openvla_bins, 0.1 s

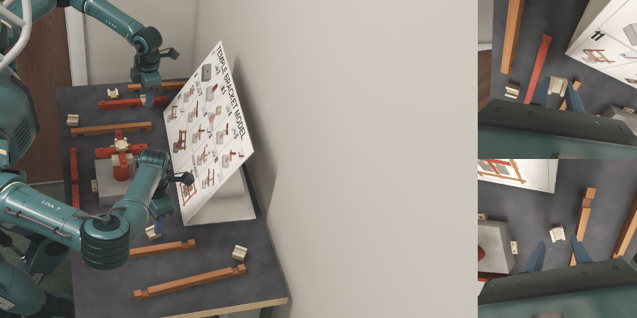R -211 152 1609, -11 68 73, 56 65 -52, 48. L -265 -174 1894, -11 68 73, 39 70 -60, 30. Base. Camera 2200, 11 -68 -73

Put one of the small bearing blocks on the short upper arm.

128 128 128 128 128 128 111 128 127 125 128 128 128 55 128 128 128
